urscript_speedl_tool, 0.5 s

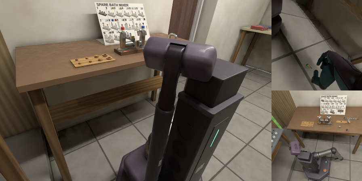R 363 1036 891, -1 100 -1, -86 0 51, 8, tips 17 31 106, 18 63 107, 6 43 74, -10 40 66, -21 39 59. Base. Camera 1151, 3 53 85, 100 -5 0

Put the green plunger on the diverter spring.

speedl(in_tool([-0.022, 0.058, 0.107, 0.01, 0.23, -0.04]), a=5)
rq_move(237)
set_thumb([0.000, 0.000, 0.002])
set_index([0.000, -0.001, 0.001])
set_middle([-0.001, 0.000, 0.001])
set_ring([0.000, 0.000, 0.000])
set_little([0.000, 0.000, 0.000])
set_base([0.000, 0.000, 0.000])
